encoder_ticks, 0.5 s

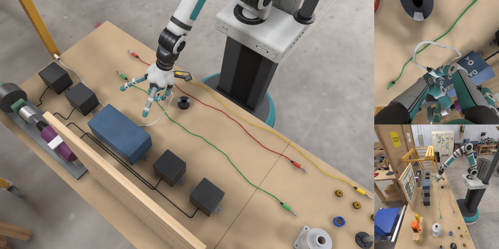R joints 6 17 118 -7 22 13, 605 -64 90, 37 -8 -92, 90 -20 38, 158, tips 0 28 98, 9 -3 142, 68 93 131, -69 95 129, -16 -5 147. Torso joints 673. Base. Camera 1014 408 1008, -38 -29 -88, -63 78 1
2112,2246,3394,1971,2300,2195,158,0,28,98,9,-3,142,68,93,131,-69,95,129,-16,-5,147,673,0,0,2048

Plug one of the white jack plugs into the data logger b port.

2106,2310,3347,2040,2286,2068,158,0,27,98,3,-3,139,69,95,129,-69,95,129,-9,-4,144,673,0,0,2048
